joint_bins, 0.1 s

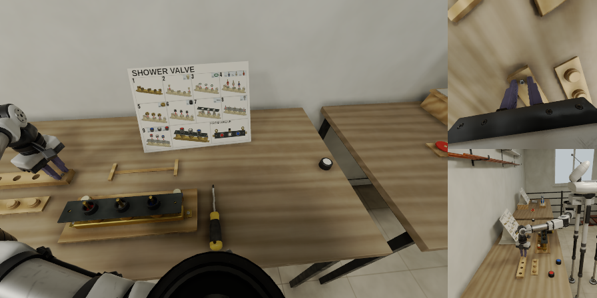R joints -77 93 94 58 85 89 128, 683 495 35, 0 0 -100, -95 31 0, 20. Torso joints 587. Base. Head -6 47. Camera 249 -8 558, 68 -7 -73, -10 -100 0

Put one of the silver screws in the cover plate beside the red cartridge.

128 128 128 128 128 128 128 47 128 128 128 128 128 128
